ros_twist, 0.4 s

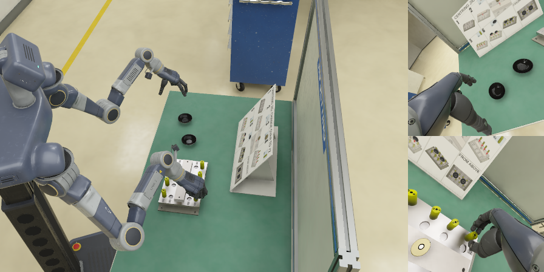R 525 -150 70, 0 -1 -100, 90 -44 0, 20, tips 15 29 124, 24 64 125, 6 64 125, -10 40 66, -21 39 59. L 580 390 151, 0 0 -100, -94 34 0, 96, tips 15 12 123, 23 -106 124, 6 -106 125, -10 -40 66, -21 -39 60. Base. Camera 292 -1068 1394, 20 66 -72, 95 -31 -2

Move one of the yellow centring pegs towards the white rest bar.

right_twist: {linear: {x: 0.000, y: 0.000, z: -0.006}, angular: {x: 0.00, y: 0.00, z: 0.00}}
right_gripper: {position: 0.000}
right_thumb: {thumb_x: 0.002, thumb_y: 0.006, thumb_z: 0.000}
right_index: {index_x: 0.000, index_y: -0.011, index_z: 0.000}
right_middle: {middle_x: 0.000, middle_y: -0.011, middle_z: 0.000}
right_ring: {ring_x: 0.000, ring_y: 0.000, ring_z: 0.000}
right_little: {little_x: 0.000, little_y: 0.000, little_z: 0.000}
left_twist: {linear: {x: 0.000, y: 0.000, z: 0.000}, angular: {x: 0.00, y: 0.00, z: 0.00}}
left_gripper: {position: 0.096}
left_thumb: {thumb_x: 0.000, thumb_y: 0.000, thumb_z: 0.000}
left_index: {index_x: 0.000, index_y: 0.000, index_z: 0.000}
left_middle: {middle_x: 0.000, middle_y: 0.000, middle_z: 0.000}
left_ring: {ring_x: 0.000, ring_y: 0.000, ring_z: 0.000}
left_little: {little_x: 0.000, little_y: 0.000, little_z: 0.000}
cmd_vel: {linear: {x: 0.000, y: 0.000}, angular: {z: 0.000}}
